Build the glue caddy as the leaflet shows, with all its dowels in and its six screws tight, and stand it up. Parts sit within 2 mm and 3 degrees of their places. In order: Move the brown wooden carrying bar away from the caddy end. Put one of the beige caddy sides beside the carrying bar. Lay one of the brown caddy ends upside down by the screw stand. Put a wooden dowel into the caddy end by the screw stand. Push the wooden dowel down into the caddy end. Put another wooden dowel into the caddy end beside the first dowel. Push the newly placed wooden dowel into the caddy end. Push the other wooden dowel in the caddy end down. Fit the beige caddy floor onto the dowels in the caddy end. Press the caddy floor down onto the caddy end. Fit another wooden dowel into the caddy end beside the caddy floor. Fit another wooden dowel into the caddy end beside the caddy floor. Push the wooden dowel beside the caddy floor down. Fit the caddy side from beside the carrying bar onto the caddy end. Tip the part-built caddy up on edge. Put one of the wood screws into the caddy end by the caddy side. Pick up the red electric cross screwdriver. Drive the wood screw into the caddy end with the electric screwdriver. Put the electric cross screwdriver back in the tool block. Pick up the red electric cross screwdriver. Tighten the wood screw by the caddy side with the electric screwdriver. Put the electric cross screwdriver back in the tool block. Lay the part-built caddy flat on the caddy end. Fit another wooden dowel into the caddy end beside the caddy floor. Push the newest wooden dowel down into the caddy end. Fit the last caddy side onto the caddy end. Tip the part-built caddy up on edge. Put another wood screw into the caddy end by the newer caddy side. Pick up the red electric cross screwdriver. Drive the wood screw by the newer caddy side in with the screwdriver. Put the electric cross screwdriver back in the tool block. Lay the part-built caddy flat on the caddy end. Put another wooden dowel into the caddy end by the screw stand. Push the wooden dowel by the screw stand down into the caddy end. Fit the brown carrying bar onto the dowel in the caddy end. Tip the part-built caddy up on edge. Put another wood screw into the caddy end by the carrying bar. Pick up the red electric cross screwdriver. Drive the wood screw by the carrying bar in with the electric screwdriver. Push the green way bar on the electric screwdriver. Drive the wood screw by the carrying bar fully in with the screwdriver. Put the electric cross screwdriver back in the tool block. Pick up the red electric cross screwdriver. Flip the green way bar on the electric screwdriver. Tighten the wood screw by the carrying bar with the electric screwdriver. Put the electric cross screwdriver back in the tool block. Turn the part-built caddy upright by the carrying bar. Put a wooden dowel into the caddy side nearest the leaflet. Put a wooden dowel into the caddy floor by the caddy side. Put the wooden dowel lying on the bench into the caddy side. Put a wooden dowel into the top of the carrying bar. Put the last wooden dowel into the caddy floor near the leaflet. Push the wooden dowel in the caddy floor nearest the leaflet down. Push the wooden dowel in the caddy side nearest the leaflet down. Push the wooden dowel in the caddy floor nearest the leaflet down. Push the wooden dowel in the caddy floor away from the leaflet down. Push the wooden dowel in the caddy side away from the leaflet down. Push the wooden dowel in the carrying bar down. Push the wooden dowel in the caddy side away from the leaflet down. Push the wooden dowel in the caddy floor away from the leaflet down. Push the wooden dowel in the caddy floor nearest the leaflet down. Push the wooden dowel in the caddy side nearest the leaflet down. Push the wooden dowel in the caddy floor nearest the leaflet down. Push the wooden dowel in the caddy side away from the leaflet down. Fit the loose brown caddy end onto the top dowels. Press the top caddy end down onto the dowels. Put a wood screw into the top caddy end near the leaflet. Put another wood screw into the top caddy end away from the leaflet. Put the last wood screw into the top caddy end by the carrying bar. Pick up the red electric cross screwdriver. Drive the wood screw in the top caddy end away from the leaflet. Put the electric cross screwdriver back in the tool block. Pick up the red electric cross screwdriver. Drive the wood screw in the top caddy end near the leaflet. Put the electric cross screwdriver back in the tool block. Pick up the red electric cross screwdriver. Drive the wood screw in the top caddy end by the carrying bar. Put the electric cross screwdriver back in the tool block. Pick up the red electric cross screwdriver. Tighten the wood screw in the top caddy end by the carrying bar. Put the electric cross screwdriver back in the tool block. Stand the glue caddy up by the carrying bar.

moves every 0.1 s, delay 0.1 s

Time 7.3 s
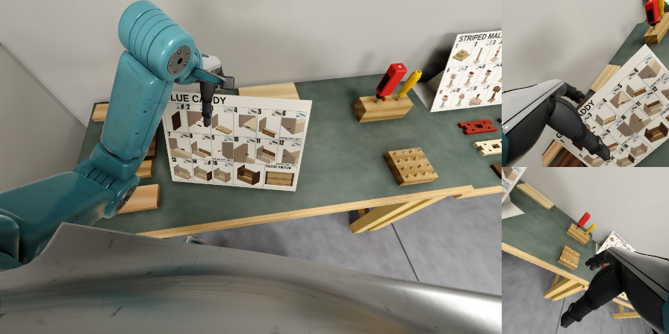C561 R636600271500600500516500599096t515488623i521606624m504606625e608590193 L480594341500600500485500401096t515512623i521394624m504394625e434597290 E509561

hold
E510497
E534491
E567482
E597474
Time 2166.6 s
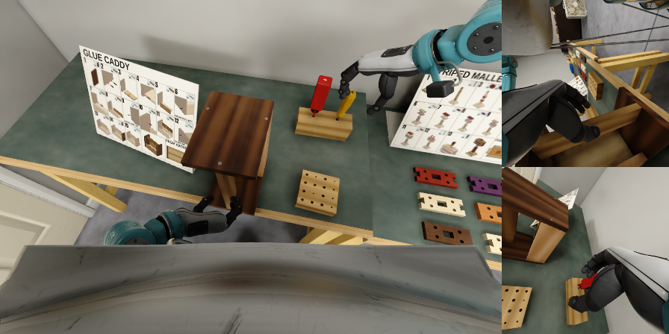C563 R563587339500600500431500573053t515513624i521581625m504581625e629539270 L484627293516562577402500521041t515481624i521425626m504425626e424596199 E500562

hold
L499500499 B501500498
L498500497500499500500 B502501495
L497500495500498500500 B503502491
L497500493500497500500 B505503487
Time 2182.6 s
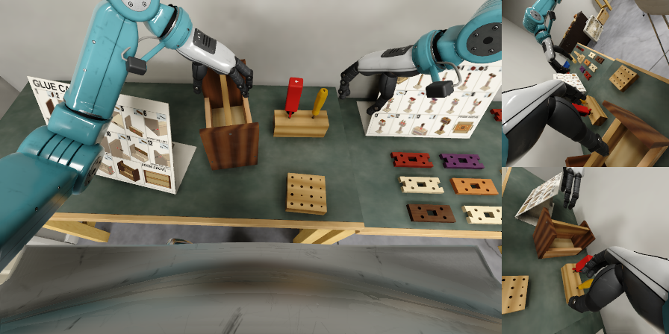C562 R561592339500600500431500573053t515513624i521581625m504581625e627543271 L484589344501598519400500504094t515508624i521399625m504399625e424580293 E500562

done
